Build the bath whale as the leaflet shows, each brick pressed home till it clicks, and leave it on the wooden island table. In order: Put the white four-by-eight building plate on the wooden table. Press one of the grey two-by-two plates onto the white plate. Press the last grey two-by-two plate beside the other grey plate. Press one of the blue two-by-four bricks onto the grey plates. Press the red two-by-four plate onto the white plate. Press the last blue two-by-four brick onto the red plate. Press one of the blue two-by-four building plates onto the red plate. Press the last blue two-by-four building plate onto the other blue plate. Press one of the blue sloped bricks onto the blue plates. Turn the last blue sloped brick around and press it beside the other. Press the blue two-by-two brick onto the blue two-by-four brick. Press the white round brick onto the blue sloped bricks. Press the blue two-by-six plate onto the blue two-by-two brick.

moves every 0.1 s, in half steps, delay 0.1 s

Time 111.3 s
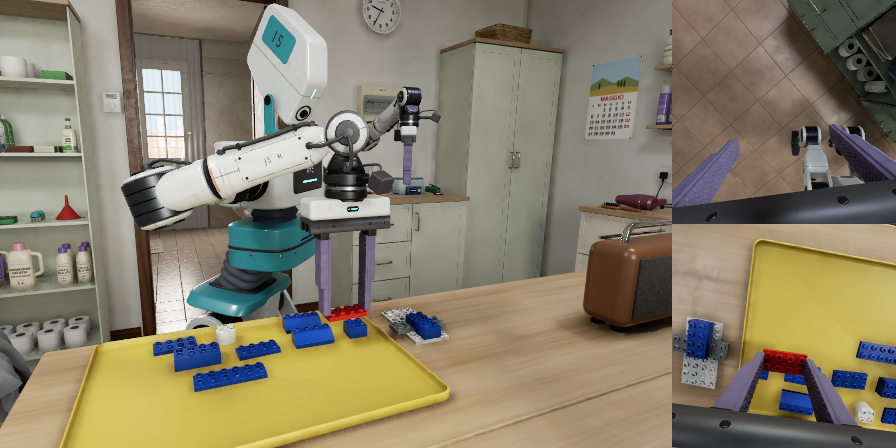C510 R505560404499600500408499460057e433518406 L555526588501600501483501401128e526488650

R547500558502504499500
R547500555
R547500555500502500500
R548498556500502500500
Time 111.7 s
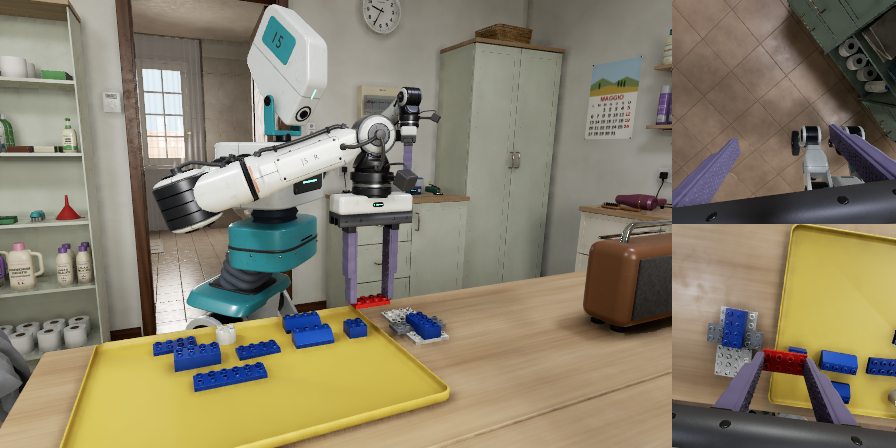C510 R515560417500600500407500462057e445518406 L555526588501600501483501401128e526489650

R548498556502502499500e555492508
R545502556502502499500
R540512550502502499500
R532524541500502500500e535502510
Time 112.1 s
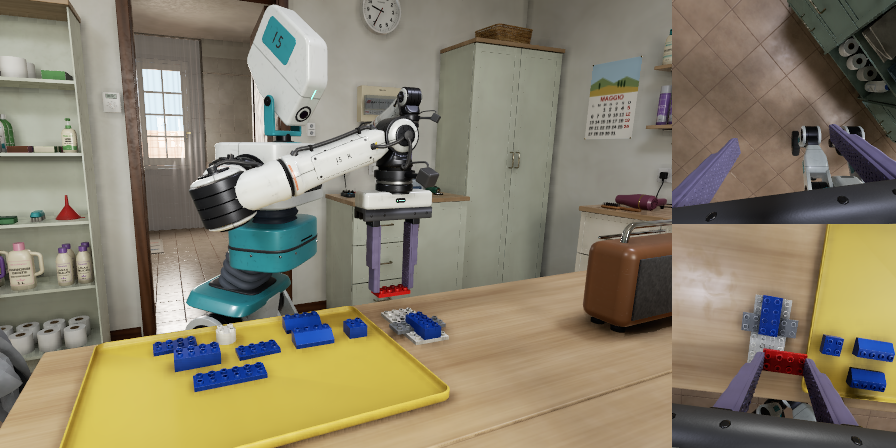C510 R526560430499600500407500464057e458518408 L555526588501600501483501401128e526489650

R518534524500502500500
R508536509
R501532502
R499524498
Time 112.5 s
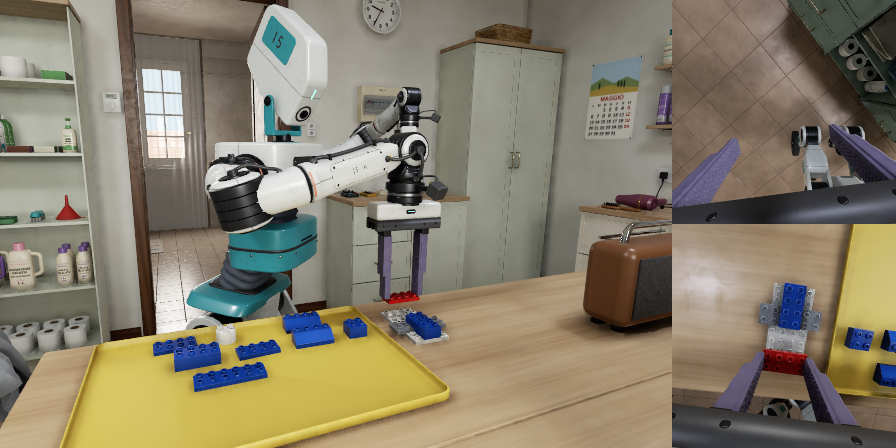C510 R530566435499600500406499465057e462520410 L555526588501600501483501401128e526489650

R497512500
hold
hold
hold
